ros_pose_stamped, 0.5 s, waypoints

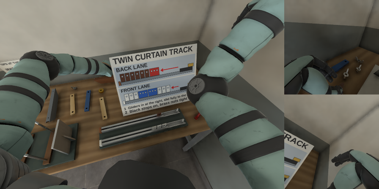R 553 -211 379, 0 0 -100, 100 0 0, 81, tips 13 -10 103, 18 89 104, 3 89 105. L 649 156 62, -2 -79 -61, -100 -2 5, 18, tips 13 -24 105, 18 -55 105, 3 -55 105. Base. Head 12 46. Camera 127 17 544, 60 14 -79, 20 -98 -2
right_pose: {position: {x: 0.5534, y: -0.2109, z: 0.3787}, orientation: {x: 0.707, y: 0.707, z: -0.001, w: 0.000}}
right_gripper: {position: 0.0806}
right_thumb: {thumb_x: 0.0126, thumb_y: -0.0103, thumb_z: 0.1033}
right_index: {index_x: 0.0178, index_y: 0.0890, index_z: 0.1043}
right_middle: {middle_x: 0.0034, middle_y: 0.0895, middle_z: 0.1053}
left_pose: {position: {x: 0.6488, y: 0.1557, z: 0.0619}, orientation: {x: 0.649, y: -0.621, z: 0.297, w: 0.324}}
left_gripper: {position: 0.0180}
left_thumb: {thumb_x: 0.0126, thumb_y: -0.0243, thumb_z: 0.1045}
left_index: {index_x: 0.0180, index_y: -0.0548, index_z: 0.1053}
left_middle: {middle_x: 0.0032, middle_y: -0.0551, middle_z: 0.1051}
base: {forward: 0.0000, left: 0.0000, turn_left: 0.000}
head: {pan: 0.201, tilt: 0.800}

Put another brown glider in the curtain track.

right_pose: {position: {x: 0.5525, y: -0.2102, z: 0.3793}, orientation: {x: 0.707, y: 0.707, z: 0.000, w: 0.000}}
left_pose: {position: {x: 0.6518, y: 0.1488, z: 0.0602}, orientation: {x: 0.650, y: -0.620, z: 0.298, w: 0.323}}
left_thumb: {thumb_x: 0.0126, thumb_y: -0.0242, thumb_z: 0.1046}
left_index: {index_x: 0.0179, index_y: -0.0542, index_z: 0.1053}
base: {forward: 0.0000, left: 0.0001, turn_left: 0.000}
head: {pan: 0.204, tilt: 0.799}
